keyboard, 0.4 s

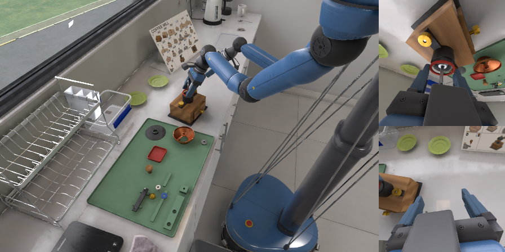R 120 735 1171, -64 75 13, 20 0 98, 94. L -4 740 977, -44 89 -12, 26 0 -97, 58. Base. Camera 1737, 1 71 70, 100 -1 0

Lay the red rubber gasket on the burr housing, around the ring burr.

L> d1 f2 w1 x10
